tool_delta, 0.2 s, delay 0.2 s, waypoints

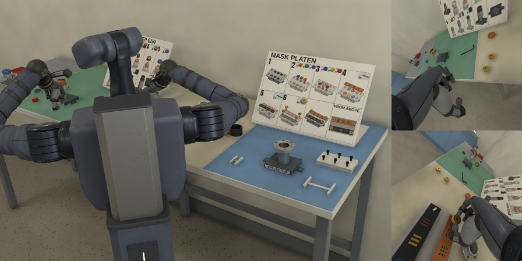R -226 728 1634, 0 100 0, -79 0 61, 11, tips 18 28 106, 18 64 108, 6 44 66, -10 42 59, -21 41 53. L -579 664 1564, 0 100 0, 0 0 -100, 26, tips 16 -18 107, 16 -76 108, 6 -43 74, -10 -40 66, -21 -39 59. Base. Camera 785, -2 45 89, 100 5 0

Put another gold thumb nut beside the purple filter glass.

R502499503500500530496t500501500i501495497m500500500r500501499l500500500 L500500500500500500501t499500500i500500500m500500500r500500500l500500500 B500500500
